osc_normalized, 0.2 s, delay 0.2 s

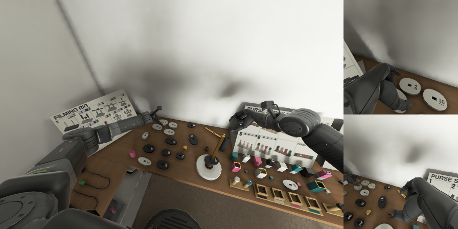R 515 -160 1035, -1 58 -82, 100 3 1, 31, tips 15 15 124, 15 78 126, 6 44 74, -10 40 66, -21 39 59. L 649 277 821, 36 -39 -85, -74 -67 0, 51, tips 15 -2 124, 15 -92 125, 6 -43 74, -10 -40 66, -22 -39 60. Base. Head 15 42. Camera 80 22 1439, 71 20 -67, 26 -97 0

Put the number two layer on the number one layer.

[0.000, 0.000, 0.000, 0.000, 0.000, 0.000, 0.36, 0.000, 0.000, 0.000, 0.000, 0.000, 0.000, 0.000, 0.000, 0.000, 0.000, 0.000, 0.000, 0.000, 0.000, 0.000, 0.094, -0.046, -0.088, 0.000, 0.000, 0.000, -0.04, 0.000, 0.000, 0.000, 0.000, 0.000, 0.000, 0.000, 0.000, 0.000, 0.000, 0.000, 0.000, 0.000, 0.000, 0.000, 0.000, 0.000, 0.000, 0.000, 0.000]
